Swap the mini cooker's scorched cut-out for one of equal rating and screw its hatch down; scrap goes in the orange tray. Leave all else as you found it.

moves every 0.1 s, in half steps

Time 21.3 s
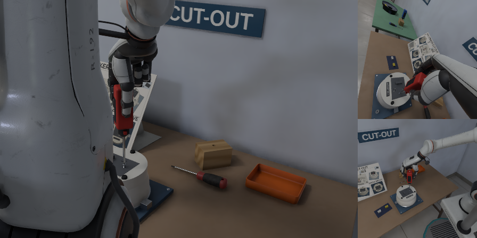C523 R471574442500600500465500594036t521537676i534594678m508594677r486561580l469559572e477470319

R501512494
R501512496
R501512496
hold
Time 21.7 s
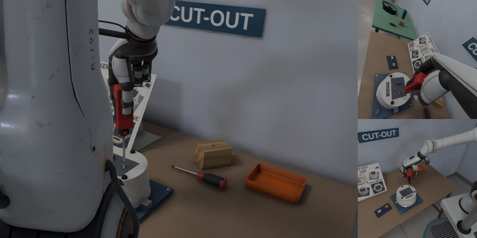C523 R471574442500600499465500594036t521537676i534594678m508594677r486561580l469559572e477470319

hold
R501510494
hold
hold
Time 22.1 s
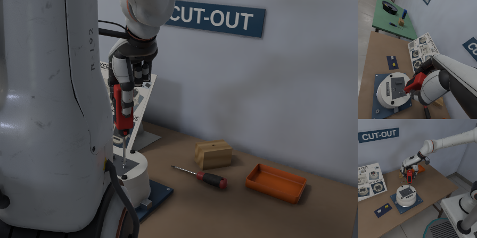C523 R471574442500600499465501594036t521537676i534594678m508594677r486561580l469559572e477470318

hold
R501512496
hold
hold
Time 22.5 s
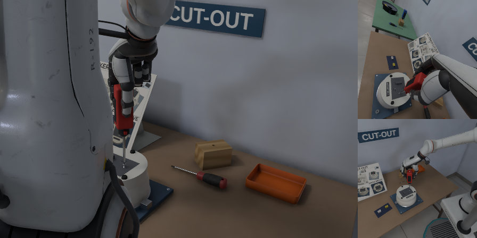C523 R471574442500600500465500594036t521537676i534594678m508594677r486561580l469559572e477470319

hold
R501492496
R504474499500500500500
R520470514500504500500
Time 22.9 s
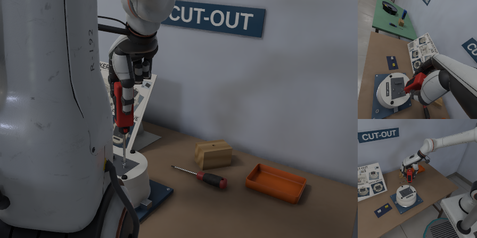C523 R471572442500600499465501594036t521537676i534594678m508594678r486561580l469559572e477470318

R539476530500510500500
R558492546500514500500
R572504557500516500500
R579508564500518498500
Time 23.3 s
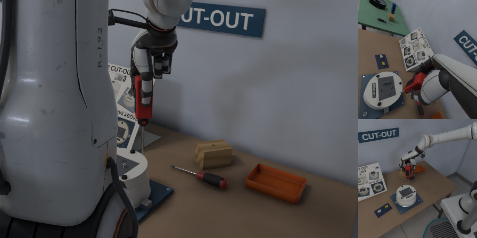C523 R484571453500600498476502597036t521537676i534594678m508594678r486561580l469559572e479471326

R581508565502520498500
R579506564502520498500
R581506565502520498500
R579506564502520498500
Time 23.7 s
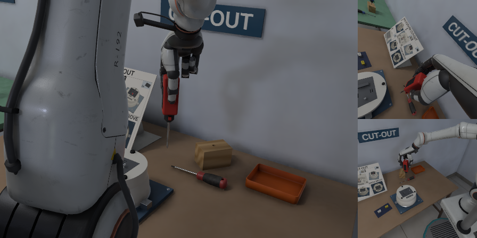C523 R501573468499600498490502599036t521537676i534594678m508594678r486561580l469559572e484474341

R579506564502520498500
R579506564503518496500
R579506564505518497500
R579506564505520497500
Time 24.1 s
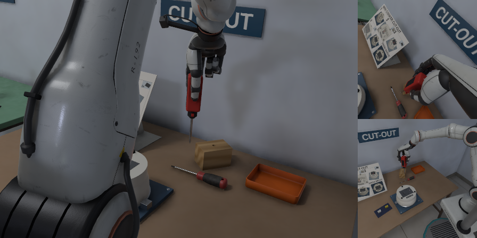C523 R519576483499600498504502600036t521537676i534594678m508594678r486561580l469559572e490481355

R577504562502520498500
R577504564502520498500
R574504559505518497500
R553506543505512497500t503527493i499487497m500487496
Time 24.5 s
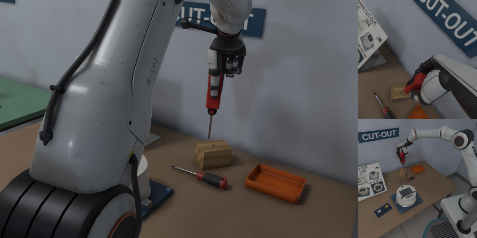C523 R534578496499600498517502598036t521537676i534594678m508594678r486561580l469559572e497491368

R533504527503508496500
R516502511503506496500
hold
hold
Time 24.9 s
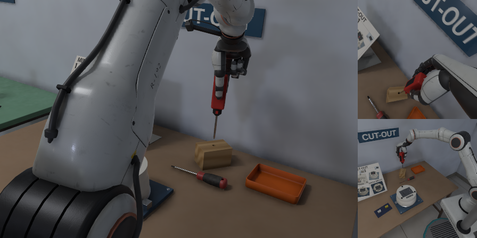C523 R538580499500600499521501598036t521537676i534594678m509595678r486561580l469559572e499495371

hold
hold
hold
R498494498
hold
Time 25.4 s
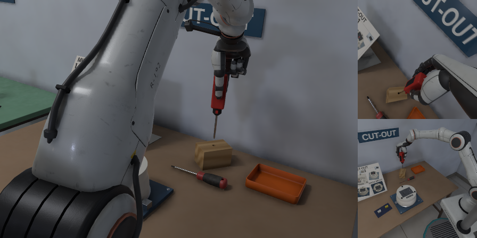C523 R537579499500600499521501598036t521537676i534594678m509595678r486561580l469559572e499495371

hold
R501494496
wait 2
R501510496502500498500t504527492i498486496m499486494
R501524496504502499500
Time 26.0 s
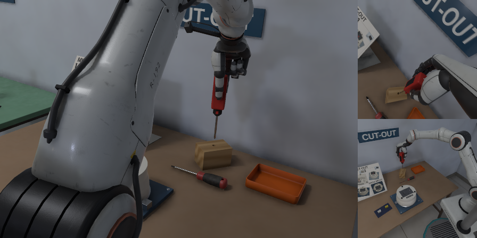C523 R538581499501600500521500598036t522537676i534594678m509594678r486561580l469559572e499495371

R499528496502502498500
R501520496
R501518496
R501522496
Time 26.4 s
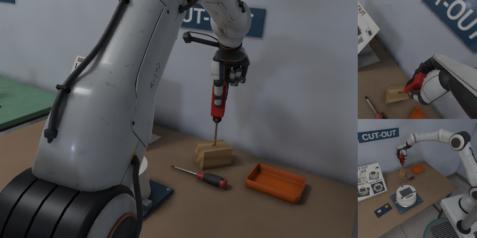C523 R538587499502600501521499598036t522537676i534594678m509594678r486561580l469559572e499495371

R498530498
R498538498
R499550496
R499572494t501527493m500487496
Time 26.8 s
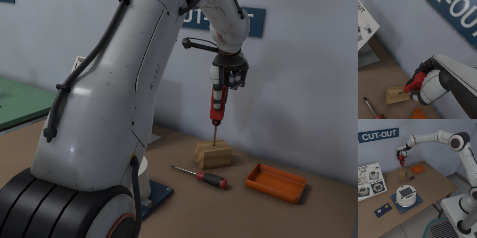C523 R538593499502600501521499598036t524537676i534594678m509594677r486561580l469559572e499496373

R500582492
R500534498
R499502494
hold
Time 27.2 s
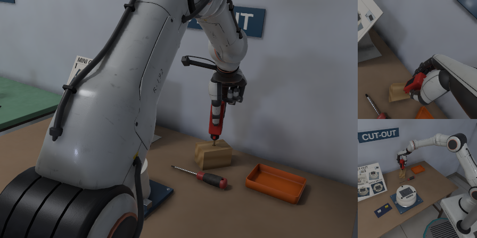C523 R538602498502600501521499598036t523537676i534594678m509594678r486561580l469559572e500499375

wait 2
R500496498t501514497i499493499m499493498
Rt501500500i500499500m500499500
Rt500499500i500501500m500501500
Rt500499500i500502500m500502500
Rt500499500i500502500m500502500
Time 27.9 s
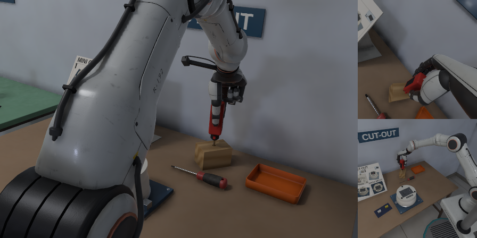C523 R538602499502600501521499598041t523534677i535596678m509596678r486561580l469559572e500499375

Rt500498500i500503500m500503500
Rt499492500i500508500m500509500r500497504l501497503
Rt499488500i499513500m500513500r500495505l500498504
Rt499486500i499515500m500515500r500500507l501497508
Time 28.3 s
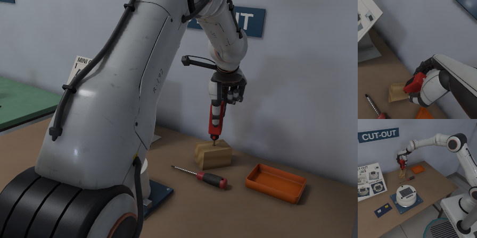C523 R538602499502600501521499598062t522525677i534607678m509607678r486557584l469557576e500499375

Rr500499506l500500505
Rl501500503
Rr500500503l501500502
Rr500500503l501500502
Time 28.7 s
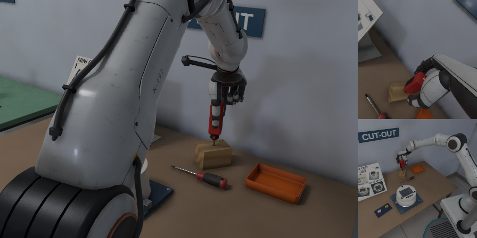C523 R538602499502600500521499598076t522518677i534615678m509615678r486558590l470556581e500499375

Rr500500503l500500502
Rr500500503l500500502
Rr500500503
Rl501499502
hold
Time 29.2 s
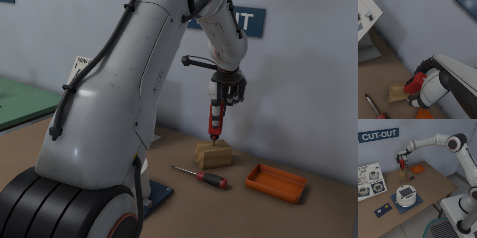C523 R538602499502600500521499598076t522517677i534615678m509615678r486557594l470556584e500499375

hold
Rt500505500i500495500m500494500
hold
Rt500505500i500495500m500494500
Rt500504500i500494500m500494500
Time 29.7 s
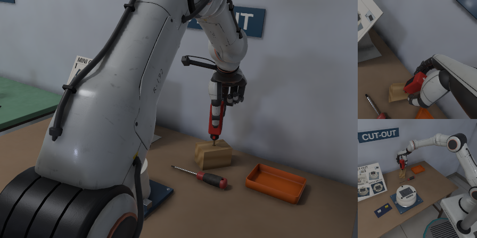C523 R538602499502600500521499598066t522522677i534610678m509609678r486557594l470555584e500499375

Rt500504500i500494500m500494500
Rt500504500i500494500m500494500
Rt500504500i500494500m500494500
Rt500504500i500494500m500494500
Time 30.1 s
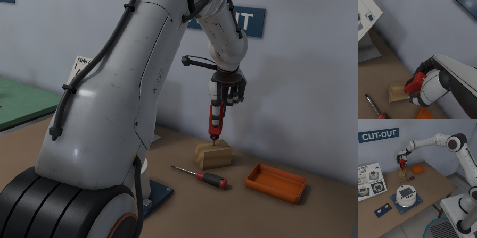C523 R538602499502600500521499598054t522527677i534602678m509601678r486557594l470555584e500499375

Rt499505500i500494500m500494500
Rt499505500i500494500m500494500
Rt500505500i500494500m500494500
Rt500505500i500493500m500499500
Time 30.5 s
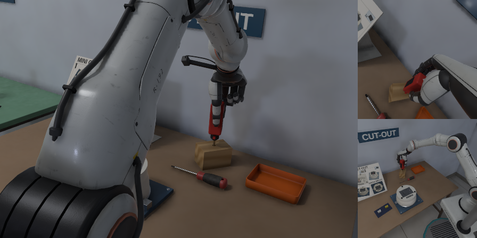C523 R538602499502600500521499598041t521532677i534594679m509594679r486557594l470555584e500499375

Rt500501500i500493500
Rt501510498i499495498m500494498r500500498l500500499
Rt502521495i498490496m499488496r500500496l500500496
Rt503529492i498487495m499485494l501500496
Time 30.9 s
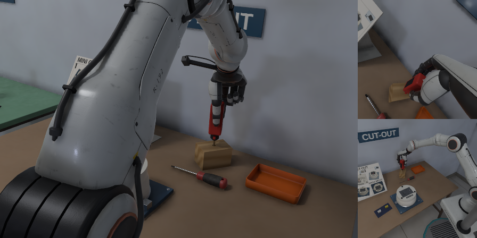C523 R538602499502600500521499598037t521534677i534592678m509592678r486557592l470556583e500499375

Rm499487495r499500496l501501496
Rt503528492i498485496m499486495r499500496l501501496
Rr500500496
Rr500501496l500501497
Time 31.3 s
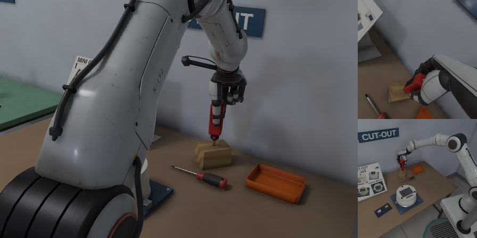C523 R538602499502600501521499598036t521535676i533592678m508592678r486557587l470557578e500499375

Rm500486495r500501496l500501497
R498496498500506500500
R498496498500516500500t502528493r500501496l500501497
R499496496500524500500
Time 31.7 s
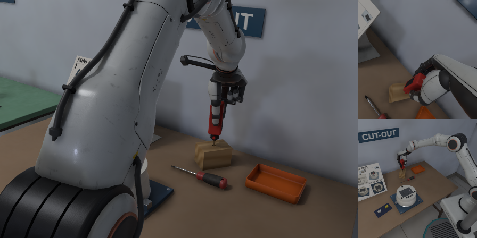C523 R538602499501600501527499596036t521535676i533592678m509592678r486558583l469558574e499499375

R499496496500530500500
R498496498500532500500r499502498l500501499
R498496498500532500500
R498496498500532500500
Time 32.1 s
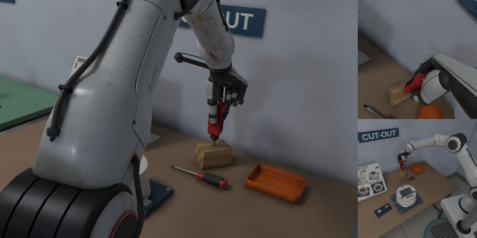C523 R538602499501600501548499588036t521535677i533592678m509592678r486560580l469559572e496498375

R498498498498534498500
R498498498498530498500
R498498500498522498500
R500498498500514500500
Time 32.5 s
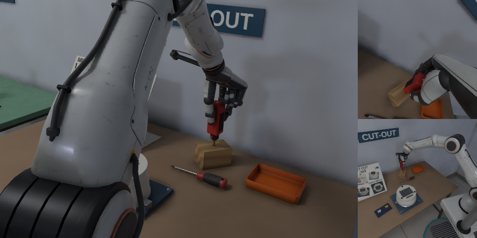C523 R538602499501600500565499576036t521535677i533592678m509592678r486560580l469559572e494499377

R498498498500508500500
hold
hold
hold
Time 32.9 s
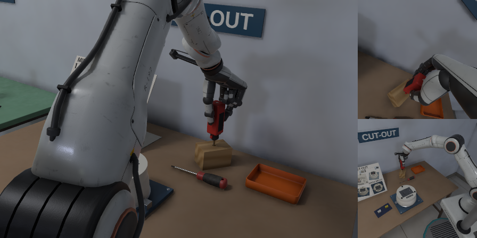C523 R538602499501600500568499573036t521534677i533592678m509592678r486560580l469559572e493500378

Rt502515497i499493498m500493498
Rt499500500i500499500m500499500
Rt500499500i500501500m500501500
Rt500499500i500502500m500502500
Rt500499500i500502500m500502500
Rt500498500i500502500m500502500
Rt501492500i500510500m500511500r500500504l501498503
Rt501488500i500515500m500515500r500498505l501497505
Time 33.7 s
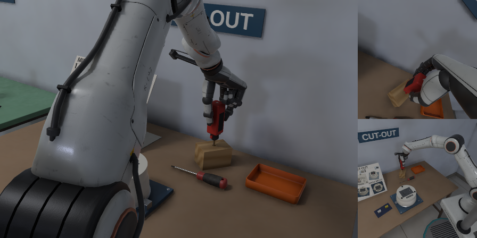C523 R538602499501600500568499573052t521528677i534600678m509601679r486560582l469558574e493500378

Rt501485500i500518500m500517500r501496506l501497508
Rt500491500r500498508l500499505
Rt500497500l500500504
Rr500501505l501500502
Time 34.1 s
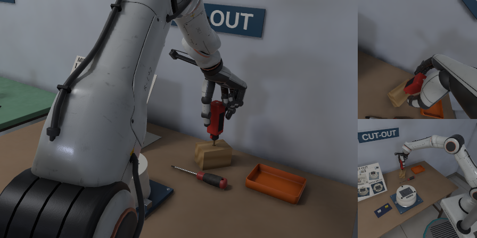C523 R538602499501600500568499573077t521517677i534615678m509615679r486557591l469556581e493500378

Rr500500503l501500502
Rr500500503l501500502
Rl500500502
hold
Rl500499501
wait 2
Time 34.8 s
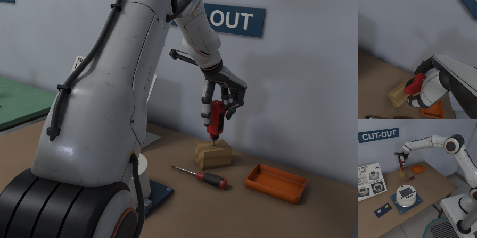C523 R538602499501600500568499573077t521517677i534615678m509615679r486557594l469555584e493500378

R507500493502502511500
R514504491504506521500
R520508490506510530500
R520510490506512534500
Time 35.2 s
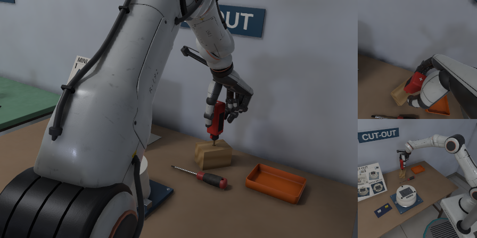C523 R540604498485599503571509570077t521517677i534615678m509615679r486557594l469555584e497500377

R520508490508512534500
R518508489508512534500
R518512489508510534500
R516516491508510534500
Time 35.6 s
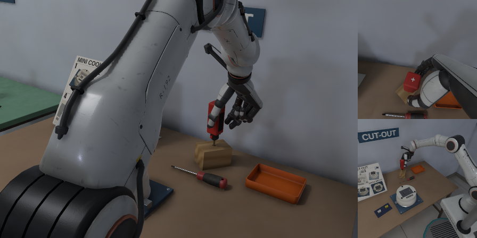C523 R542606496462592509573523565077t521517677i534615678m509615679r486557594l469555584e504503377

R514516491508512534500
R510522490508512534500
R503526494506510530500
R496532497505508525500
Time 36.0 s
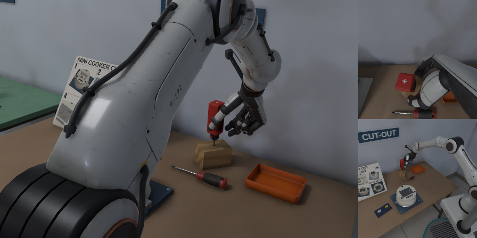C523 R542611496443580517570537560077t521517677i534615678m509615679r486557594l469555584e511508377

R487530502503506515500
R484526499
R488512500
hold
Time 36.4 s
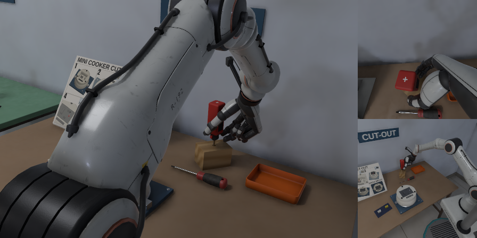C523 R540616497440578518570540559077t521517677i534615678m509615679r486557594l469555584e512511379

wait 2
Rt500503500i500497500m500496500
Rt500508500i500492500m500491500
Rt500512500i500488500m500487500
Rt500511500i500487500m500487500
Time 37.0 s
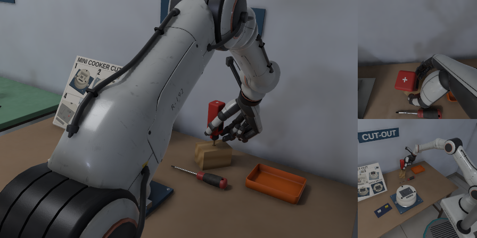C523 R540616497440578518570540559061t521524677i534608679m509606679r486557594l469555584e512511379

Rt500510500i500498500m500494500
Rt500499499i500497499m500499499
Rt500501499i499496499m499500499r500500498l501501499
Rt501505498i499492498m499497498r500500496l501501496
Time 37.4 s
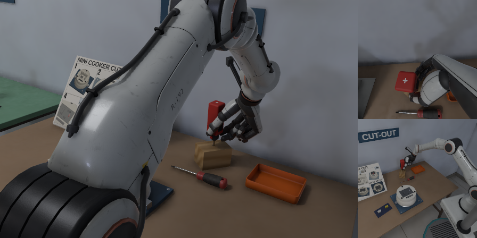C523 R540616497440578518570540559052t521530676i534605678m509600678r486557594l469555584e512511379

Rt501509499m500495499r500500496
Rt501508499m500496499r500500496l501501496
R499496496502500500500t501510499i500492499m500496499r500500496l501501497
Rt500508499i500494500m500496500r500500496l501501497
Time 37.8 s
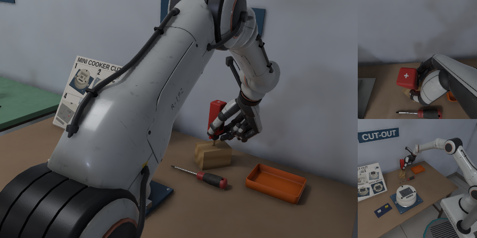C523 R540616497440578519570540559039t522537675i533599677m509595676r486557588l470557579e512510379

Ri500494500m500496500r500501496l500501497
R500498498t500504499i499495499m500498500
Rt500501500i500499500m500501500r500500501l500500501
Rt501499500i500501500m500503500
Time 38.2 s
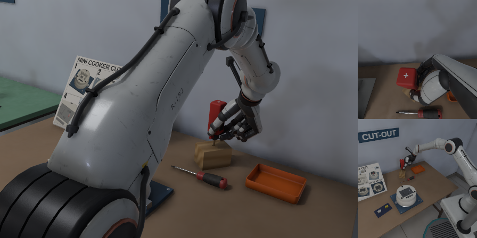C523 R540616497440578519570540560037t522537676i534598678m509592676r486558585l470558577e512510379

Rt501499500i500502500m500504500
Rt500498500i500503500m500504500r500500501
Rt500497500i500503500m500504500
Rt500494500i500506500m500508500r500500502l501499501
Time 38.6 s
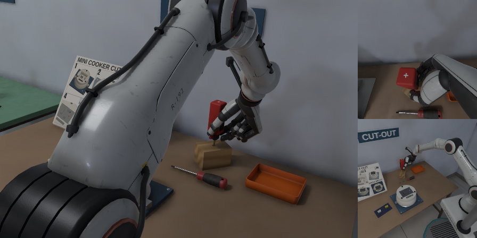C523 R540616497440578519570540560043t522535676i534601678m509597676r486557587l470557578e512511379

Rt500487501i500511500m500515501r500500503l501498503
Rt500484501i500514500m500517501l501498504
Rm500513501r499500503
Rt499493500r499500503l500500503
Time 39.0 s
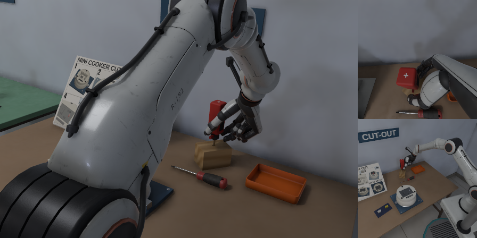C523 R540616497440578519570540560075t522519677i534616678m509615677r486557591l470555582e512510379

hold
Rr500500502l500500502
Rt500499500
R501496496
R509484494
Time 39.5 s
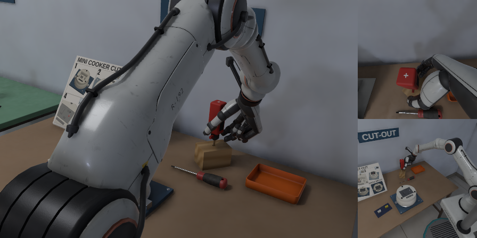C523 R540616497440578519570540560080t521516677i534617678m509617678r486557594l470555585e512510379

R522470490
R535452487
R542442486
R546438485
